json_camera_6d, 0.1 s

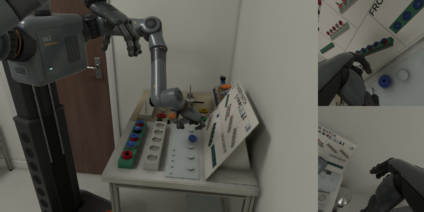R -118 -175 728, 0 90 43, 89 19 -41, 96, tips 17 -13 122, 29 106 123, 6 107 125, -18 107 121. L 139 102 1101, -10 66 75, -98 4 -17, 30, tips 18 -14 108, 27 -78 109, 6 -43 74, -13 -40 67. Base. Camera 645, 0 -90 -43
{"right": {"position": [-0.118, -0.175, 0.728], "rotation": [0.448, -0.387, 0.806, 0.894, 0.191, -0.406], "gripper": 0.096, "thumb": [0.017, -0.013, 0.122], "index": [0.029, 0.106, 0.123], "middle": [0.006, 0.107, 0.125], "ring": [-0.018, 0.107, 0.121]}, "left": {"position": [0.139, 0.102, 1.101], "rotation": [0.141, 0.752, -0.643, -0.985, 0.040, -0.169], "gripper": 0.030, "thumb": [0.018, -0.014, 0.108], "index": [0.027, -0.078, 0.109], "middle": [0.006, -0.043, 0.074], "ring": [-0.013, -0.040, 0.067]}, "base": [0.000, 0.000, 0.000]}

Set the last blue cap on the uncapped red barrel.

{"right": {"position": [-0.118, -0.175, 0.728], "rotation": [0.448, -0.387, 0.806, 0.894, 0.191, -0.405], "gripper": 0.096, "thumb": [0.017, -0.013, 0.122], "index": [0.029, 0.106, 0.124], "middle": [0.006, 0.107, 0.125], "ring": [-0.018, 0.107, 0.121]}, "left": {"position": [0.156, 0.117, 1.115], "rotation": [0.287, 0.760, -0.583, -0.948, 0.139, -0.285], "gripper": 0.030, "thumb": [0.018, -0.014, 0.109], "index": [0.027, -0.078, 0.109], "middle": [0.006, -0.044, 0.074], "ring": [-0.013, -0.040, 0.066]}, "base": [0.000, 0.000, 0.000]}
